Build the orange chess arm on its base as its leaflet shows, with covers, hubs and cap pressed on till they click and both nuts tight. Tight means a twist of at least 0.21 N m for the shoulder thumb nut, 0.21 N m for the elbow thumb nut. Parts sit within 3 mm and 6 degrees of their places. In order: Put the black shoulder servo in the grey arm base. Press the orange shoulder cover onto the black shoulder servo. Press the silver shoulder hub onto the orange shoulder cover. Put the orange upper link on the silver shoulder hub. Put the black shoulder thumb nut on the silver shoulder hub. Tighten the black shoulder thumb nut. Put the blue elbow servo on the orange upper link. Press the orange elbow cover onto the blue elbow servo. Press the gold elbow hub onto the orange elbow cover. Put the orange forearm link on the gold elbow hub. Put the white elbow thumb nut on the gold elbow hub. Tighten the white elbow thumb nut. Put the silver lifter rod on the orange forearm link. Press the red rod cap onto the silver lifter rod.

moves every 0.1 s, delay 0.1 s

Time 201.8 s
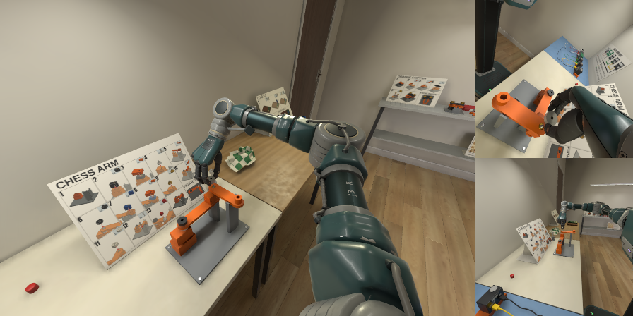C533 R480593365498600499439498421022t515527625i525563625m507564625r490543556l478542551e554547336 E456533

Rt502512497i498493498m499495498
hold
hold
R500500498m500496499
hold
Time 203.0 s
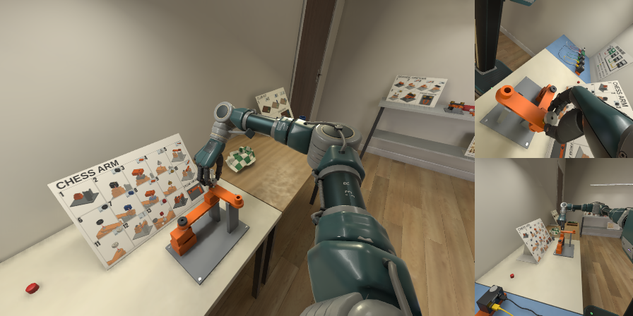C533 R480595366499600499439499421022t516527625i524564625m506564625r490543556l478542551e554547336 E456533

hold
R501501499
R501503499499500499500
R500503498
R499503498
R500504498
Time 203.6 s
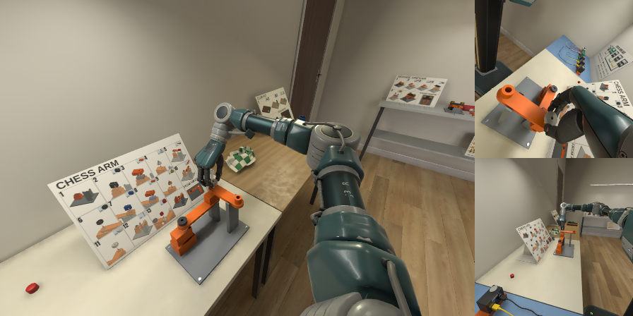C533 R480596366500600498439498421022t516527625i524564625m506564625r490543556l478542551e554548337 E456533

R501505498
hold
hold
hold
R500500499501521500500
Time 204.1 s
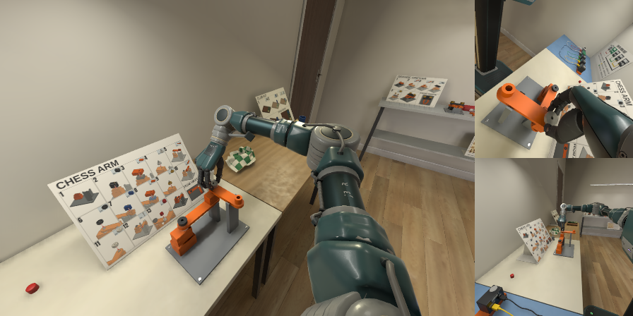C533 R480598366500600498439498421022t516527625i524564625m506564625r490543556l478542551e554548337 E456533

R500500499501542500500
R502499498501552500500t500513496m500495498
R501499498501552500500t501515496e540505480
R499499499500550501500t502516496i498491498m500493498
R499499499500548501500t503516496m500493497
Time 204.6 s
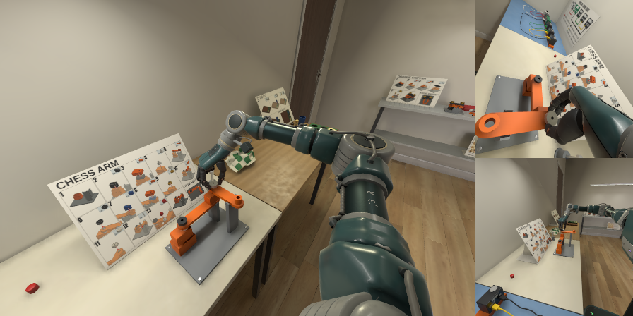C533 R480598366501600500403501475022t514527624i524564625m506565625r490543556l478542551e570550330 E456533

R500500498501546500500
R500499498501544500500
R500499498501544501500
R500499499501545500500
R499499499500546500500e489491507
